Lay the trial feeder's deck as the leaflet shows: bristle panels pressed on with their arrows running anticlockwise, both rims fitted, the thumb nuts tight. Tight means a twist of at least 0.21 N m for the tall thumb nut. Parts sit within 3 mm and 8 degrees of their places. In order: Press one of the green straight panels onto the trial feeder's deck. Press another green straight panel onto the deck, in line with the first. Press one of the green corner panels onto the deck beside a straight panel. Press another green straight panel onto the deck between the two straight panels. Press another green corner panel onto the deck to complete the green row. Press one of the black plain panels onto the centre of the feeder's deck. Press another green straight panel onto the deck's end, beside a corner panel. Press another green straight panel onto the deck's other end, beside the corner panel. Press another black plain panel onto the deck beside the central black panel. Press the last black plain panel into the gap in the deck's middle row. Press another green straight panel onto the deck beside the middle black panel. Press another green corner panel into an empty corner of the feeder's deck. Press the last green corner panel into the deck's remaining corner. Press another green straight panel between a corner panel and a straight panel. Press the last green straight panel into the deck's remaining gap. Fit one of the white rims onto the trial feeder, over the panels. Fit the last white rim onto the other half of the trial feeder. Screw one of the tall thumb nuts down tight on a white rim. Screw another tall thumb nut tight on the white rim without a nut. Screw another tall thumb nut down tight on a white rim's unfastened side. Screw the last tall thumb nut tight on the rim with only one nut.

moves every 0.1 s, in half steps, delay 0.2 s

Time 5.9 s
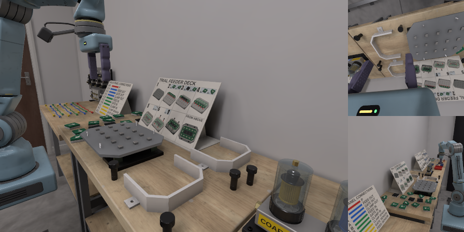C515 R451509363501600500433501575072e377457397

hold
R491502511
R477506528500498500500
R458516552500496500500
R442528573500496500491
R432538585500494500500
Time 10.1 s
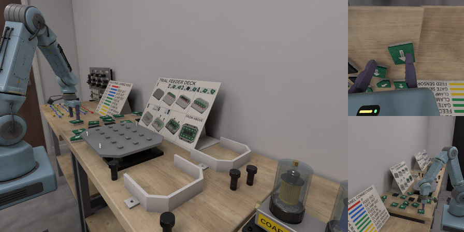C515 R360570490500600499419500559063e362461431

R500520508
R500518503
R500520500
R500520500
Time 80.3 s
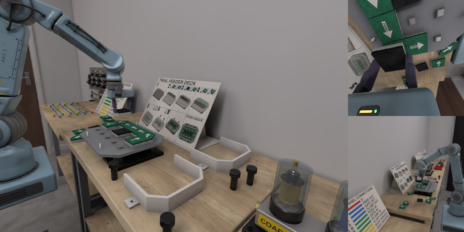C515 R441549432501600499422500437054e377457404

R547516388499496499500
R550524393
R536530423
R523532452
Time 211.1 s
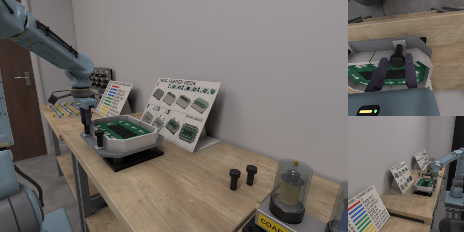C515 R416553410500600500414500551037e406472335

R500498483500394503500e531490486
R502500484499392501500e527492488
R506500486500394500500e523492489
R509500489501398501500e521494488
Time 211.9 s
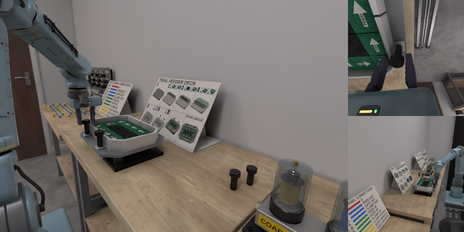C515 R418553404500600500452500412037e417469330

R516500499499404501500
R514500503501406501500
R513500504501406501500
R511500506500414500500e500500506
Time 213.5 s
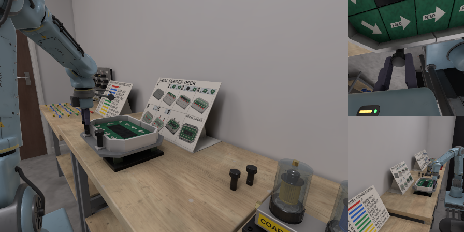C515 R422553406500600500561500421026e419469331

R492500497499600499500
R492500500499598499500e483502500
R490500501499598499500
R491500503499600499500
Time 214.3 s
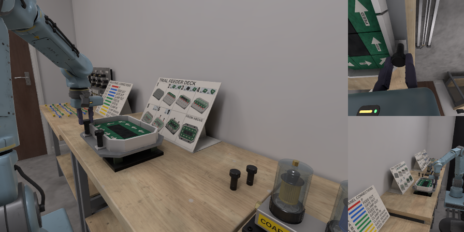C515 R417553406499600501427500431026e415470331

R498500510499608499500
R501500510497612500500
R504500510497614500500e462514515
R506500509499616499500e453516515
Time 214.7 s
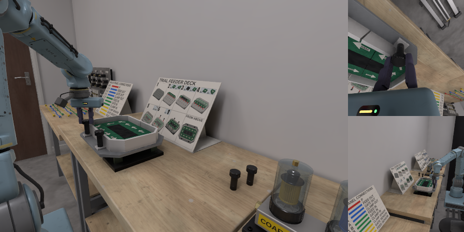C515 R417553409499600501400499505026e409471333

R508500506499616499500e453516515
R511500506497614500500e453518515
R511500503497616500500e447524518
R511500500499614499500e442528518
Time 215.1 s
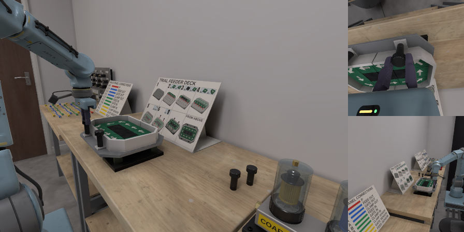C515 R418553411500600501439499579026e401474336

R513500499499614499500e436532520
R513500496499614499500e433538523
R510500493499606499500e443536519
R507500493500598500500e476516507
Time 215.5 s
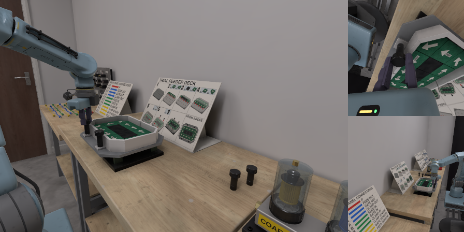C515 R421553411500600501523499597026e388479340

R507500493500588500500e499500499
R506500492500582500500e510492493
R504500493500574500500e509492492
R501500496500546500500e504496496
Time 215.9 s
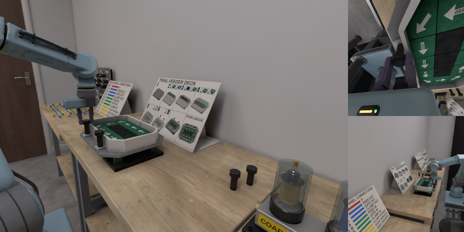C515 R423554410500600500583500556026e381484342

hold
hold
R500500500500500500500
R500500500500500500511
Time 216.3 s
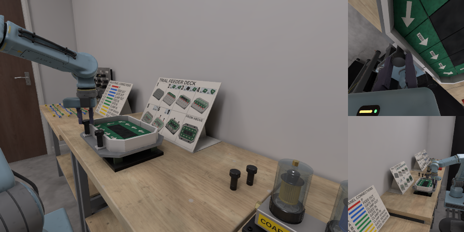C515 R423554409500600500597500523026e383482341

R501500501
R501498501
R504498501500496500500
R506500503500490500500
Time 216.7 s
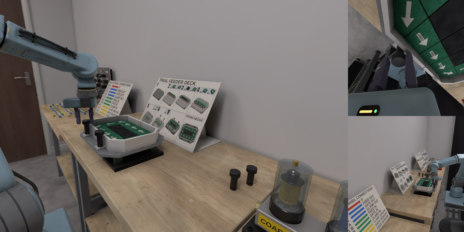C515 R423554409500600501597500523037e383483341

R503502506500466500500
R497500508500440500500
R496500510500414500500
R490500510499396501500
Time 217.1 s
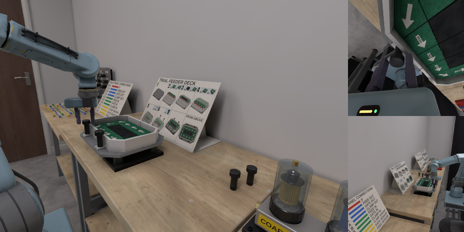C515 R424554410500600501591500541037e388480340

R487500510500390500500
R486500508500388500500
R483500505500386500500
R483500500500388500500e533490493
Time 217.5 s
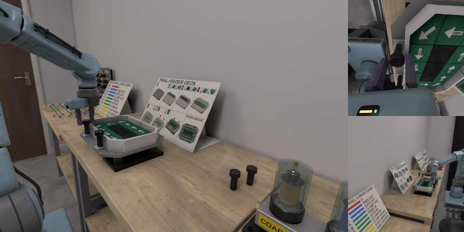C515 R422553412500600500546500589037e397476339

R482500495500388500500e527492490
R485500493499388501500e527492490
R487500490499386501500e528490489
R490500487500388500500e526490489
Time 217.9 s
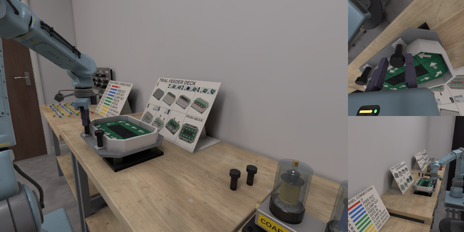C515 R418554412500600500463500593037e405473337

R492500486500388500500e526490486
R496500484500392500500e523492486
R499500484500396503500e520494486
R502500484499396501500
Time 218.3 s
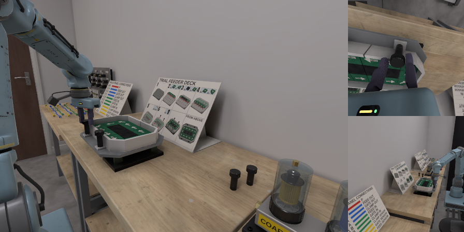C515 R416553409500600500403500522037e412470334

R503500486500396500500
R506498486501396501500
R510500487501400501500
R513500490500400500500
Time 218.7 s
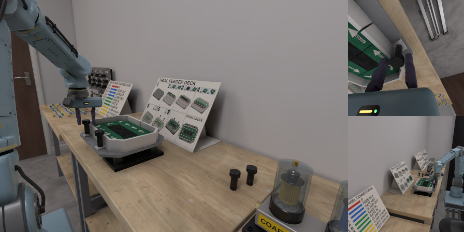C515 R416553406500600500411500454037e416470332

R513500493500402500500
R513500496499402501500
R514500497499404501500
R516500502501406501500
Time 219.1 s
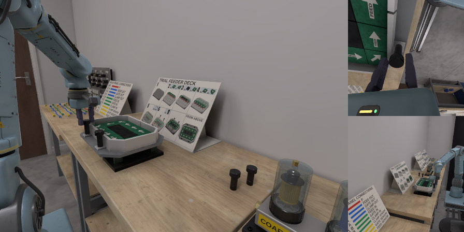C515 R419553404500600500476500403037e420469330

R514500503501406501500e501500501
R513500504500410500500e499500504
R510500507500418500500e501502507
R510500507500436503500
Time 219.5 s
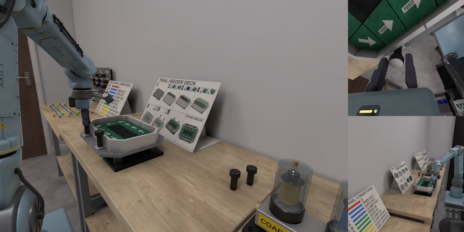C515 R422553404500600500538500408037e421469330

R501500507499462501500
R497500506500484500463
R497500503
R499500501
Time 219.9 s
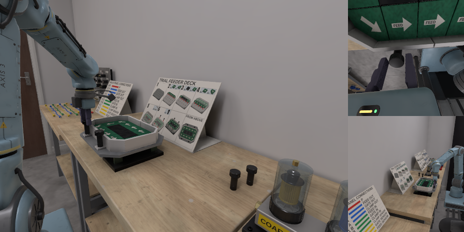C515 R423553406500600500577500437037e421469332

R499500501500504500500
R499500499500518500500
R497500494500546500500
R494500494499570499500
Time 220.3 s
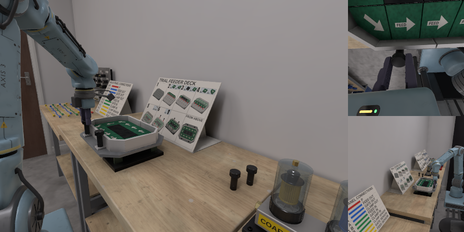C515 R422553406500600500577500437027e421469332

R492500494499586499500
R492500494499594499500
R492500497499596499500
R490500498499596499500
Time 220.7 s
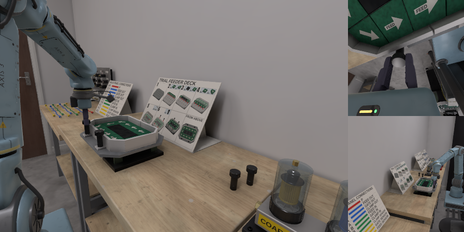C515 R421553405500600500531500405026e420469331

R492500500499594499500e484502501
R491500503499596499500
R493500504497600497500
R494500506497600497500
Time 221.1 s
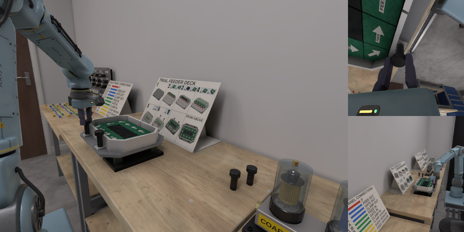C515 R418553405499600501460500408026e418469331

R496500507499598499500
R497500508499600499500
R498500510499602499500e477506511
R501500510499606499500e474506511
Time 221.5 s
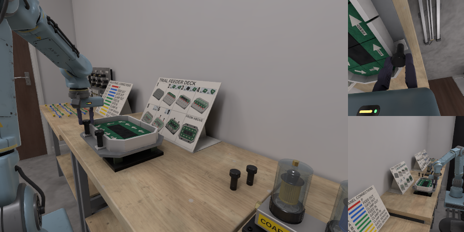C515 R417553407500600501412500452026e416470332

R501500510499608499500e476506512
R506500509499608499500e476506512
R507500507497608500500e476508512
R510500507497610500500e473510512
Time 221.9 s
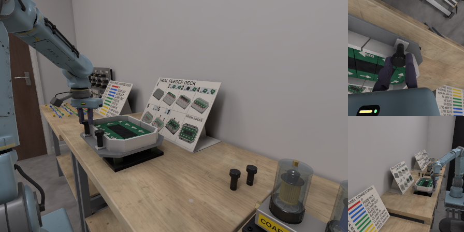C515 R417554410500600501405499530026e412471334

R511500506499614499500e470510509
R511500503499614499500e467510509
R511500500499614499500e465512509
R513500499499614499500e459514509
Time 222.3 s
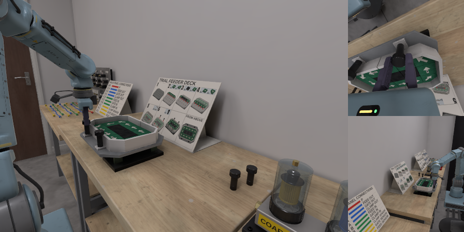C515 R419554411500600501459499591026e406472336

R513500496499614499500e453516509
R511500492499616499500e448520509
R510500490497614500500e440526510
R507500490499604501500
